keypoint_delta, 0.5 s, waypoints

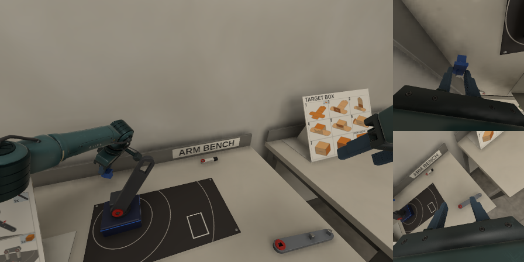R 299 202 261, -3 82 57, 99 11 -11, 53. L -345 467 526, -51 85 14, -27 0 -96, 27. Base. Head 0 30. Camera 545, 0 50 87, 100 0 0

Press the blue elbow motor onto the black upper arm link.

R500500500 L510471502501497520491501467 B500500500
